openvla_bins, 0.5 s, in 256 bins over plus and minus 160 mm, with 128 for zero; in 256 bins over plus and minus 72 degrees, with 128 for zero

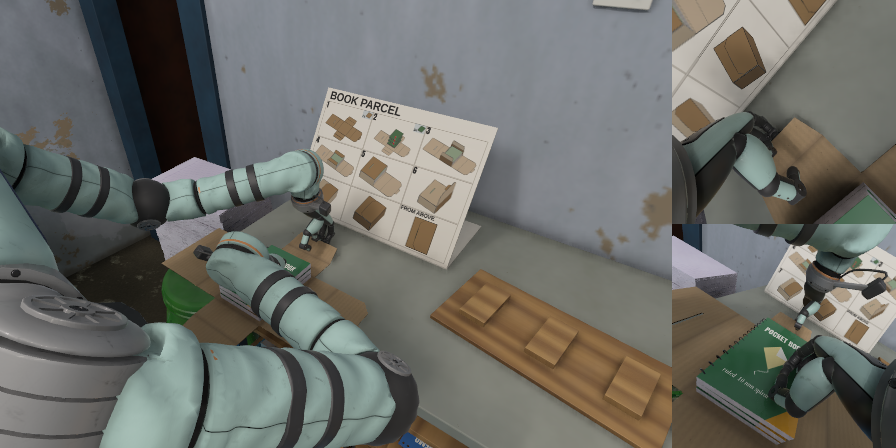R -136 120 835, -24 66 71, 60 -47 64, 0, tips 17 32 86, 17 41 87, 6 38 52. L -46 57 962, -23 94 26, -55 9 -83, 25, tips 13 -13 90, 14 -65 91, 5 -36 63. Base. Camera 1433, 0 -82 -58

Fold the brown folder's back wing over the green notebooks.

128 128 128 128 128 128 1 128 128 128 128 128 128 128 128 128 102 105 89 127 133 129 80 128 128 128 128 128 128 128 128 128 128 128 128
